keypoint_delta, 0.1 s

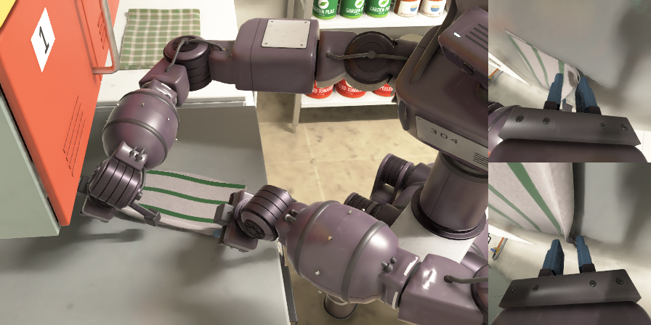R -285 726 617, -45 77 45, -21 40 -89, 24. L -23 723 550, -41 80 45, -22 39 -89, 24. Camera 1605, 1 71 71, 100 -1 0

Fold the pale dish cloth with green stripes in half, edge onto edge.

R501494495499500501499500501 L502494495
